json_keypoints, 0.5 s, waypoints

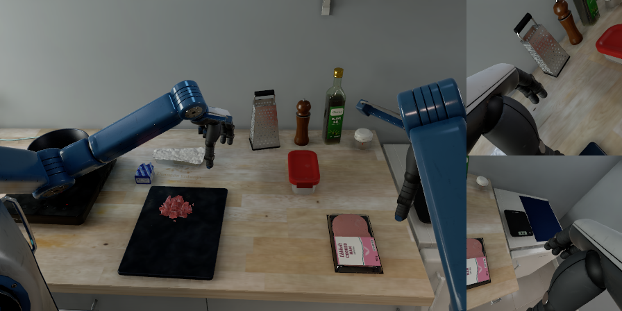R 832 -292 347, 0 0 -100, 100 0 0, 136, tips 21 -15 175, 30 148 177, 6 149 178, -18 150 173, -40 147 146. L 811 350 129, -1 2 -100, -89 -46 0, 114, tips 21 1 177, 34 -134 178, 8 -134 178, -14 -58 94, -31 -55 85. Camera 151 -539 916, 51 63 -59, 76 -65 -4
{"right": {"points": [832.5, -292.4, 467.4, 754.1, -292.4, 347.6, 910.4, -292.3, 347.3], "thumb": [21.3, -15.4, 175.3], "index": [29.9, 148.5, 177.0], "middle": [5.6, 149.2, 177.9], "ring": [-17.8, 149.7, 172.7], "little": [-39.9, 147.0, 145.9]}, "left": {"points": [812.5, 348.4, 249.4, 752.2, 319.6, 129.4, 870.6, 381.3, 129.4], "thumb": [21.3, 0.8, 176.9], "index": [33.5, -134.4, 177.9], "middle": [8.5, -133.6, 177.8], "ring": [-14.3, -57.5, 94.1], "little": [-30.6, -55.3, 84.9]}}

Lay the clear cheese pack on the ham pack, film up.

{"right": {"points": [832.2, -291.6, 467.7, 753.9, -291.8, 347.8, 910.2, -291.7, 347.6], "thumb": [21.2, -15.4, 175.3]}, "left": {"points": [798.2, 502.5, 231.3, 751.2, 455.5, 111.2, 845.6, 549.9, 111.5], "thumb": [21.3, 0.4, 176.9], "middle": [8.5, -133.2, 177.8], "ring": [-14.4, -57.5, 94.2], "little": [-30.3, -55.3, 84.9]}}
